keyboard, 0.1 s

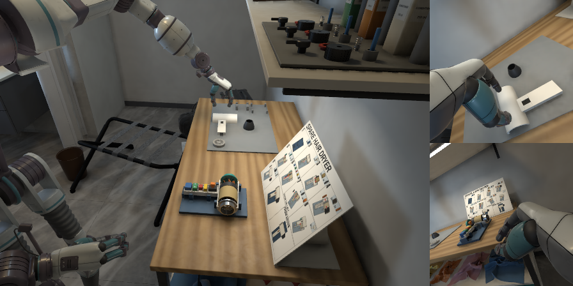R -271 661 481, 40 50 77, 92 -25 -32, 6, tips 22 45 153, 30 71 155, 6 71 154. L 49 613 1300, 0 100 0, -100 0 5, 37, tips 21 -19 153, 21 -97 155, 9 -55 93. Base. Camera 728, 1 56 83, 100 -2 0

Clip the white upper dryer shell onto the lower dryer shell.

-
